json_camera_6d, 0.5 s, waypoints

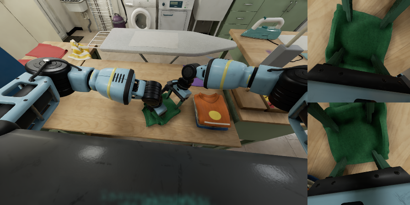R 107 -1 605, -31 67 67, -55 -70 45, 76. L 28 41 573, 17 37 92, 55 74 -39, 80. Base. Head 6 57. Camera 1331, 0 -54 -84
{"right": {"position": [0.107, -0.001, 0.605], "rotation": [-0.772, 0.230, -0.592, -0.552, -0.704, 0.446], "gripper": 0.076}, "left": {"position": [0.028, 0.041, 0.573], "rotation": [0.818, -0.570, 0.078, 0.550, 0.736, -0.394], "gripper": 0.080}, "base": [0.000, 0.000, 0.000], "head": [0.099, 1.001]}

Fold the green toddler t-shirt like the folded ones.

{"right": {"position": [0.088, 0.011, 0.598], "rotation": [-0.634, 0.368, -0.680, -0.729, -0.579, 0.366], "gripper": 0.076}, "left": {"position": [0.024, 0.067, 0.557], "rotation": [0.679, -0.714, 0.173, 0.725, 0.614, -0.313], "gripper": 0.080}, "base": [0.000, 0.000, 0.000], "head": [0.099, 1.000]}
